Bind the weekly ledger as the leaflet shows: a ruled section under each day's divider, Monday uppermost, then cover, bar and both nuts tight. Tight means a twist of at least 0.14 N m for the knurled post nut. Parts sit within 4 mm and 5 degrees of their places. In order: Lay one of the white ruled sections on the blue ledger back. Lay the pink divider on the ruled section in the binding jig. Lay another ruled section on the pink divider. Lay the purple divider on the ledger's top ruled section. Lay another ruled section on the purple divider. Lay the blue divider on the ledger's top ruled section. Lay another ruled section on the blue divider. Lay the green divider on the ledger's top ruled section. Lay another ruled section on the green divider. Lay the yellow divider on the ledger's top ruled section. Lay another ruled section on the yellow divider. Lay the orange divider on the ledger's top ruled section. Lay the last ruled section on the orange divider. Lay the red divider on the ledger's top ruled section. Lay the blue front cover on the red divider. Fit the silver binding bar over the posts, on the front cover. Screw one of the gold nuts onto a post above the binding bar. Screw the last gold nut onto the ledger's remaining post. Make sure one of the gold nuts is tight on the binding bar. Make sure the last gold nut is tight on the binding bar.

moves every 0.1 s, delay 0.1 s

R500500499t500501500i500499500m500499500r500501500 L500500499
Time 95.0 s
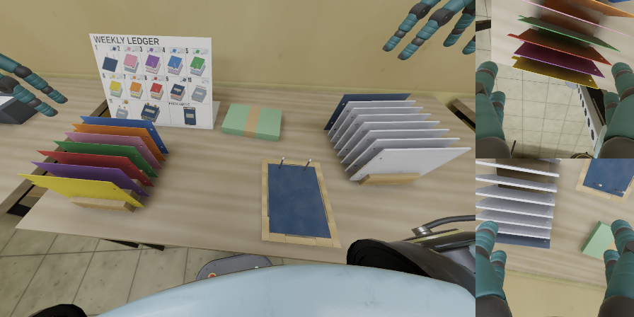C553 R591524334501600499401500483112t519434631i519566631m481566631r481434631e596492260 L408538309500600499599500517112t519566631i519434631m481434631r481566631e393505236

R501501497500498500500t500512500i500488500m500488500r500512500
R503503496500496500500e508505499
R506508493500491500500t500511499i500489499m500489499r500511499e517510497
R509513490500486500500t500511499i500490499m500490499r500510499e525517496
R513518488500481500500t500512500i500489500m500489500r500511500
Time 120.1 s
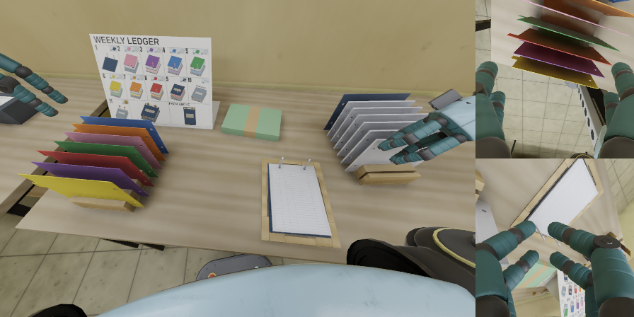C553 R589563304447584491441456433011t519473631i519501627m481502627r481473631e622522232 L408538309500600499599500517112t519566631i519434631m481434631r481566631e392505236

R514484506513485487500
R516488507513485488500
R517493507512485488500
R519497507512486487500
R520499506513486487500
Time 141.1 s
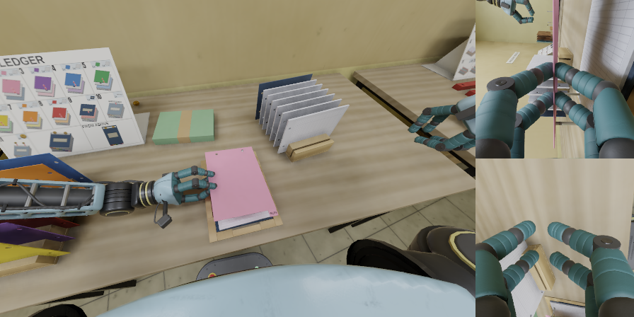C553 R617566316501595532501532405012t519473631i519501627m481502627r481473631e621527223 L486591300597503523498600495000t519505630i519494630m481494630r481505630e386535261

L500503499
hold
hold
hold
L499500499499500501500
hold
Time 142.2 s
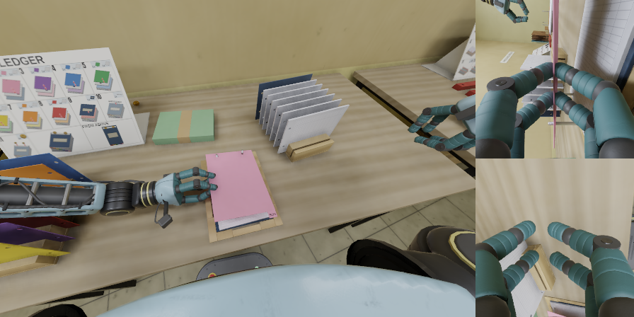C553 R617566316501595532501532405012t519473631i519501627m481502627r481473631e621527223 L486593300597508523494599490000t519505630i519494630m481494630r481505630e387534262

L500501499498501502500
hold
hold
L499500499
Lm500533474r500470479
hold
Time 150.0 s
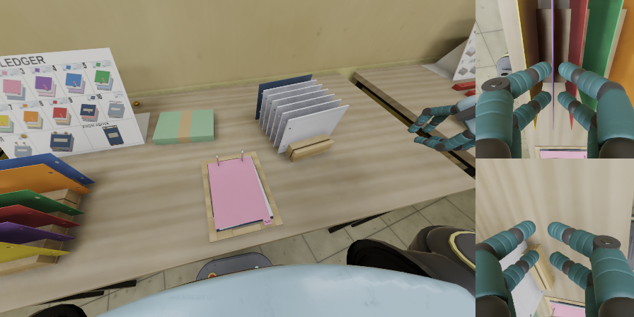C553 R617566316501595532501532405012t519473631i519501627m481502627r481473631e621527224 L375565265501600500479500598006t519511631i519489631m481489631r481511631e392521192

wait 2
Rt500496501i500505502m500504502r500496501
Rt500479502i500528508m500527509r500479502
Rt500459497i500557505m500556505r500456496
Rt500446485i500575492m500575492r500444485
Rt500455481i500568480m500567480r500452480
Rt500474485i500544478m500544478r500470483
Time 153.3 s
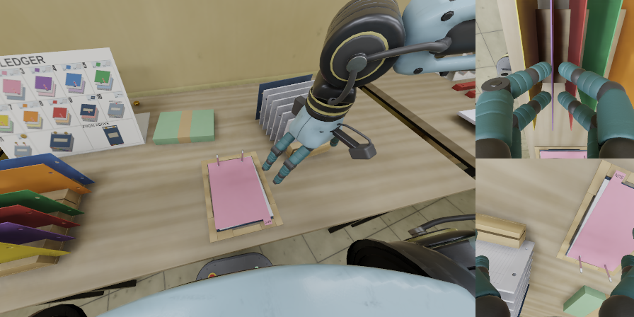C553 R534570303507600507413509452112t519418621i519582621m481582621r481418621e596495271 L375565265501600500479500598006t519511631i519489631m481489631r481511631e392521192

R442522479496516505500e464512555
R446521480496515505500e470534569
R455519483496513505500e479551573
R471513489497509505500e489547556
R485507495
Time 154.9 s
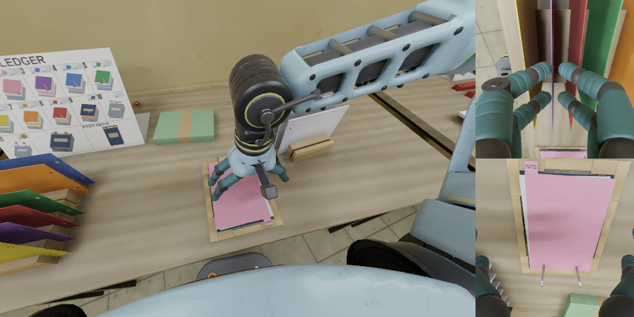C553 R510579295501600500404501473112t519418621i519582621m481582621r481418621e585510298 L375565265501600500479500598006t519511631i519489631m481489631r481511631e393521192

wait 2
R500501499499501502500
R499502499498501504500
R498504498496502509500
R497505497494502513500e519507494
R496507496492503516500e523507491
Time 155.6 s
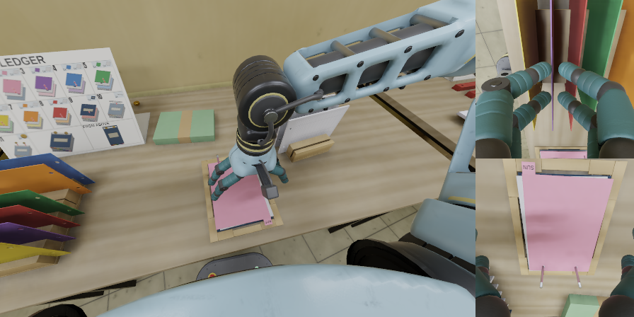C553 R510580295496600497403495475112t519418621i519582621m481582621r481418621e588511298 L376565265501600500479500598006t519511631i519489631m481489631r481511631e393521192

R495508496491503518500e525507490
R493508496490503520500e525510491
R493508496490503520500e525512492
R493508497490503520500e524514492
R493509497490504520500e522515493
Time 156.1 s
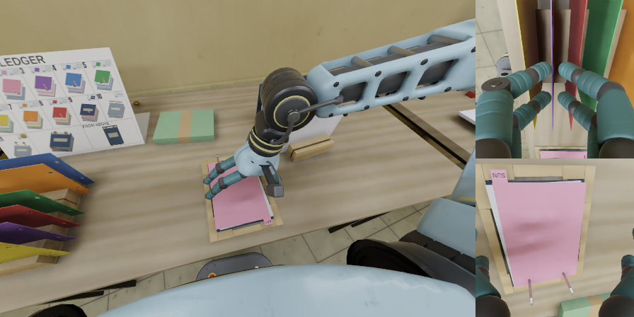C553 R507584293471595485407468481112t519418621i519582621m481582621r481418621e597515294 L375565265501600500479500598006t519511631i519489631m481489631r481511631e393521192

R494511497491503518500e517513495
R494513497492503515500e511509497
R496516497495502510500e503503499
R497518498497501506500e497498501
R499516498
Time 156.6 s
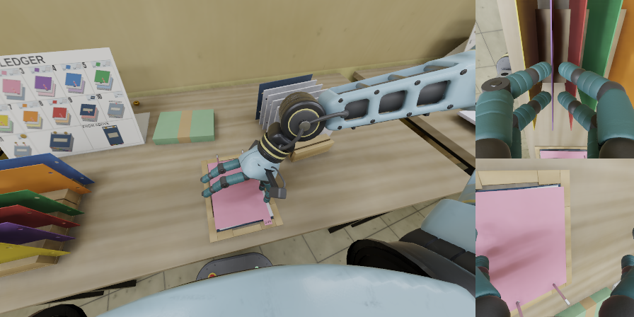C553 R503588292451584477415448489112t519418621i519582621m481582621r481418621e601518293 L375564265501600500479500598006t519511631i519489631m481489631r481511631e392521192

R500512499
R501507499
hold
hold
hold
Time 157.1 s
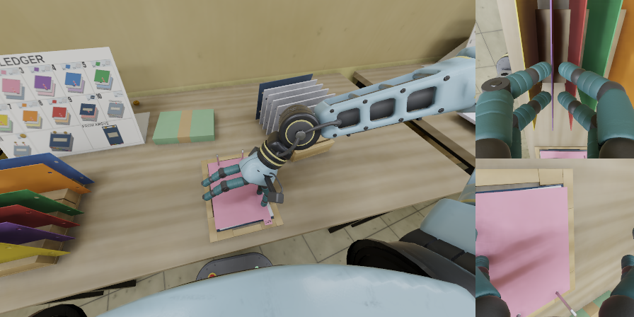C553 R503592292450583476416446489112t519418621i519582621m481582621r481418621e600517294 L375564265501600500479500598006t519511631i519489631m481489631r481511631e392521192

hold
R501501499
R500503499
R500505499
R500505499
R501504499
R503503499
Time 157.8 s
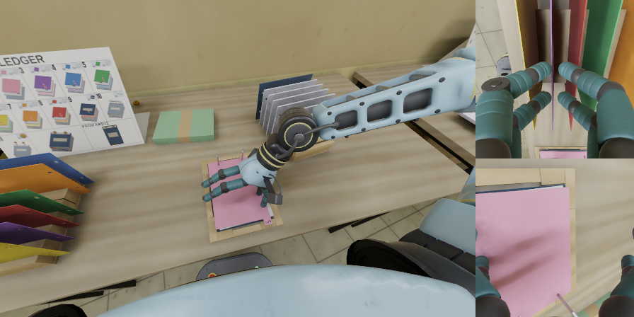C553 R503594292450583476416447489112t519418621i519582621m481582621r481418621e599517295 L375564265501600500479500598006t519511631i519489631m481489631r481511631e393521192

R505502500
R507502500r500500499
R507502500
R507501500r500497498
R505501500r500495497
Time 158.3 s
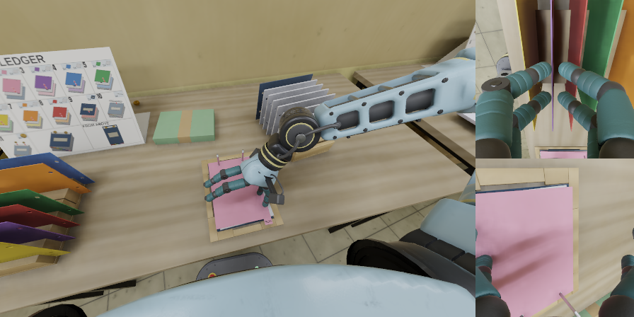C553 R505594292451584477416447489112t519418621i519582621m481582621r481423623e601517294 L375564265501600500479500598006t519511631i519489631m481489631r481511631e393521192

Rr500493496
Rr500493496
Rr500492495
hold
Rr500493496
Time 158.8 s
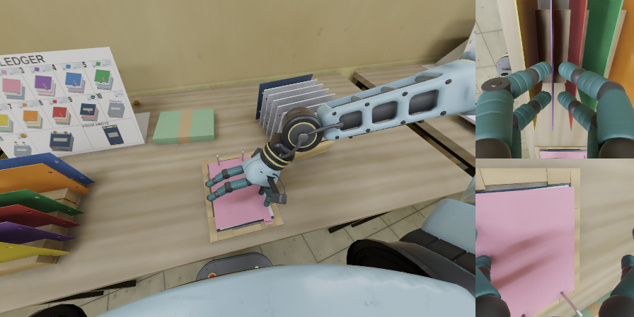C553 R505594293451584477416447489112t519418621i519582621m481582621r481419621e601518293 L375564265501600500479500598006t519511631i519489631m481489631r481511631e393521192

R502500499
R502499499
R505496500r500499499
R508495500
R512496500r500502501
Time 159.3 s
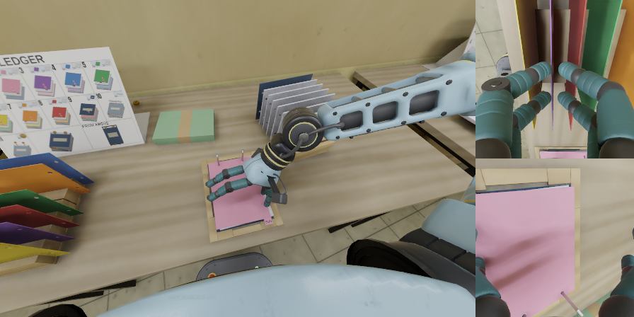C553 R506593292450583476416447489112t519418621i519582621m481582621r481415619e603518292 L375564265501600500479500598006t519511631i519489631m481489631r481511631e393521192

R515498502r500502501
R515501503
R512505503
R507507501
R503507500
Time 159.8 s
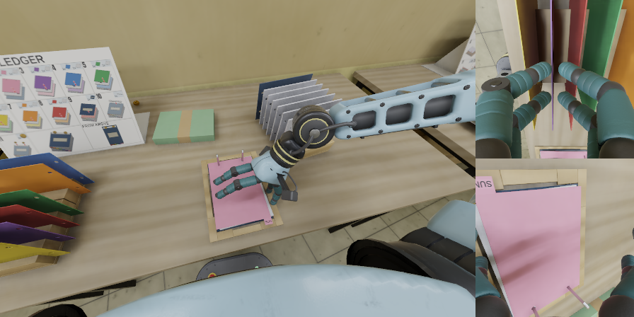C553 R510594294450583476416446489112t519418621i519582621m481582621r481417620e607521289 L375564265501600500479500598006t519511631i519489631m481489631r481511631e392521192

R499505499
R497503499
R496501498
R496500498
R496500498
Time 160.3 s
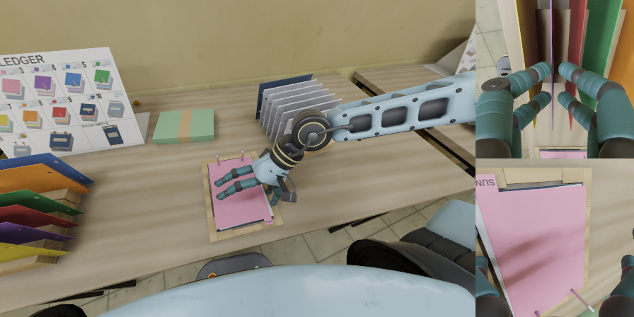C553 R510595294450583476416447489112t519418621i519582621m481582621r481417621e606520291 L375564265501600500479500598006t519511631i519489631m481489631r481511631e392521192

R497500498
hold
R499500499r500501501
hold
hold
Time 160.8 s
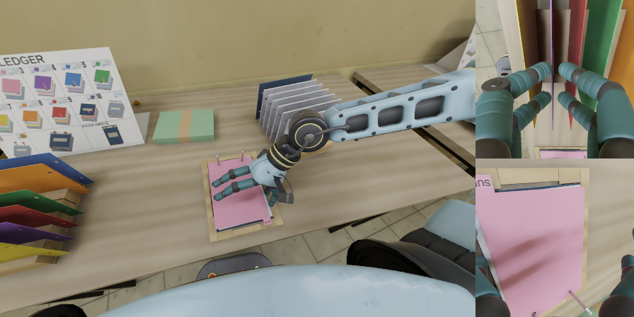C553 R509595293450583476416447489112t519418621i519582621m481582621r481417620e604520291 L375564265501600500479500598006t519511631i519489631m481489631r481511631e392521192

Rr500502501
hold
hold
Rr500502502
hold
R500500499r500503502
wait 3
R502498499
R504495498
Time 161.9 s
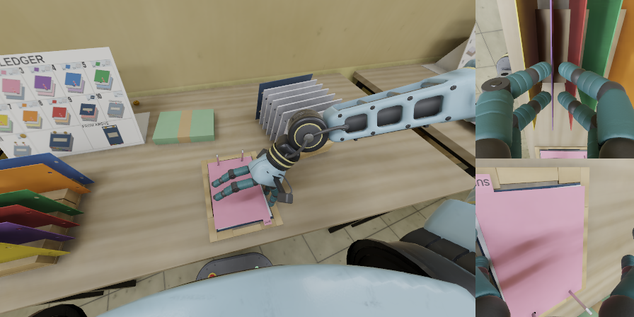C553 R509595293450583476416447489112t519418621i519582621m481582621r481418621e604520291 L375564265501600500479500598006t519511631i519489631m481489631r481511631e392521192

R504489493499500500500
R502484488496500499500r500501500e506501495
R496485480491500498500r500499499
R490489474485500497500
R484494470481500496500
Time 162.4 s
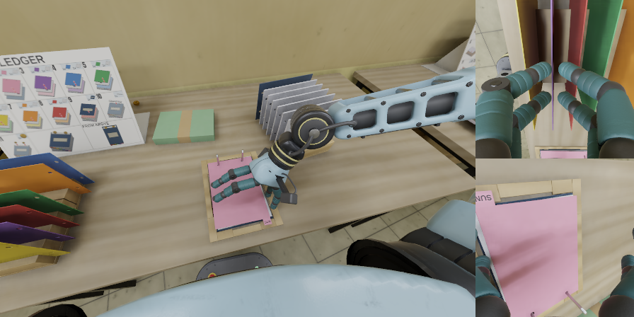C553 R508591288452582470415448493112t519418621i519582621m481582621r481419621e605519291 L375564265501600500479500598006t519511631i519489631m481489631r481511631e392521192

R482497468479500496500
R482501469481500496500e472495520
R484504471485500498500
R488508476490500499500
R493511482
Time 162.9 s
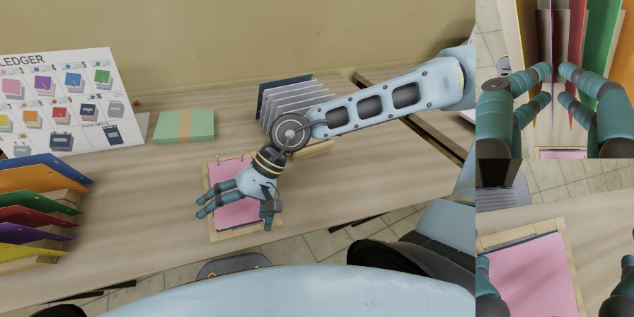C553 R501591277456576452412452505112t519418621i519582621m481582621r481419621e595518298 L375564265501600500479500598006t519511631i519489631m481489631r481511631e393521192

R497512490
R500511495
R503508499
R505504500
R507502500
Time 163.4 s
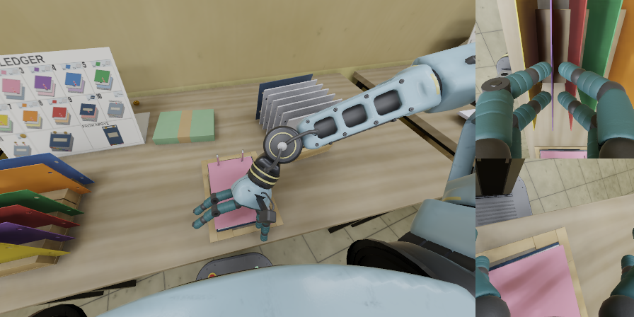C553 R501595274455575451413452506112t519418621i519582621m481582621r481419621e593519300 L375564265501600500479500598006t519511631i519489631m481489631r481511631e393521192

R507500500
R507500501r500499500
hold
R504500501r500496498
Rr500494496
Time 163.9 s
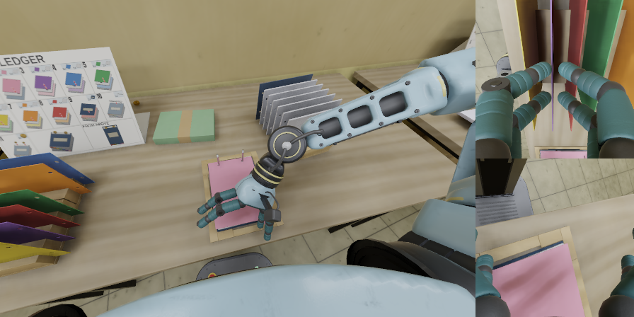C553 R503595275455575451413452506112t519418621i519582621m481582621r481423624e595519299 L375564265501600500479500598006t519511631i519489631m481489631r481511631e393521192

Rr500493495
Rr500494496
R501500499
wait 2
R502500499
hold
R503500500
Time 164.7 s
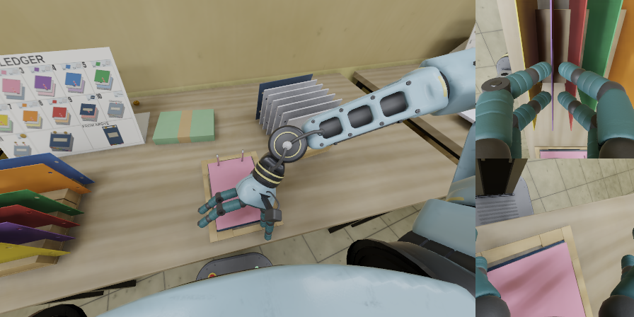C553 R503595275456575451412452506112t519418621i519582621m481582621r481416620e595519299 L375564265501600500479500598006t519511631i519489631m481489631r481511631e393521192

R503499500r500499499
R502497499
R500492498r500499500
R499485498r500501500
R499481499r500501501
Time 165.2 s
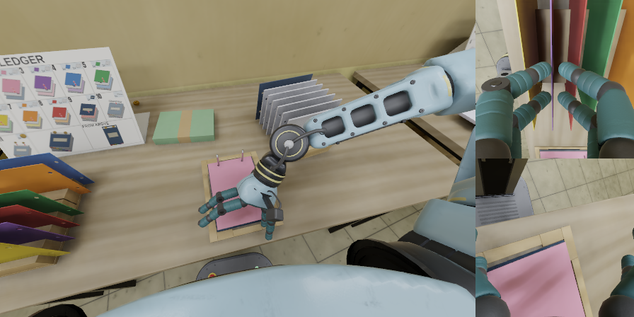C553 R503593275455575451413452506112t519418621i519582621m481582621r481416620e596518298 L375564265501600500479500598006t519511631i519489631m481489631r481511631e392521192

R499480499
R500484499
R500490499r500501500
hold
hold
